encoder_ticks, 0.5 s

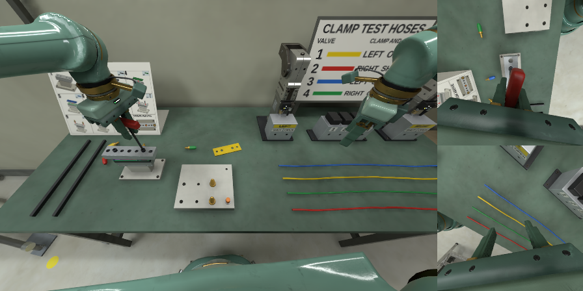R joints 110 80 -92 114 -126 122 -51, 401 -404 201, 0 -1 -100, 69 -72 0, 61. L joints 120 46 -107 107 137 -103 -23, 465 215 206, 0 1 -100, -92 40 1, 16. Torso joints 320. Base. Camera 149 -7 501, 63 -6 -77, -10 -100 0
3300,2953,998,3350,614,3434,1473,61,3415,2568,832,3269,3606,874,1790,16,320,0,0,2048

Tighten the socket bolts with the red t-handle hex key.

3300,2953,998,3350,614,3433,1473,61,3402,2568,832,3272,3590,884,1789,0,320,0,0,2048
